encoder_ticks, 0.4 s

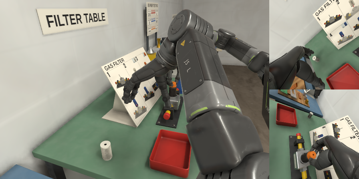R joints 126 51 -95 113 -76 62 -168, 466 -116 147, 0 0 -100, 61 79 0, 18, tips 15 29 124, 24 63 125, 5 62 125, -10 43 56, -22 41 51. L joints 112 51 -62 113 81 -101 53, 478 209 220, 0 0 -100, -100 9 0, 96, tips 15 12 123, 21 -106 124, 4 -106 125, -13 -107 122, -28 -104 102. Torso joints 179. Base. Camera 337 622 459, 37 -83 -42, -92 -38 -5
3477,2626,970,3331,1180,2750,136,18,15,29,124,24,63,125,5,62,125,-10,43,56,-22,41,51,3325,2631,1338,3331,2966,902,2650,96,15,12,123,21,-106,124,4,-106,125,-13,-107,122,-28,-104,102,179,0,0,2048

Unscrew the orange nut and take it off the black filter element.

3483,2627,964,3342,1161,2748,179,21,15,27,124,24,65,125,5,64,125,-10,42,56,-21,41,51,3325,2631,1338,3331,2966,902,2650,96,15,12,123,21,-106,124,4,-106,125,-13,-107,122,-28,-104,102,179,0,0,2048
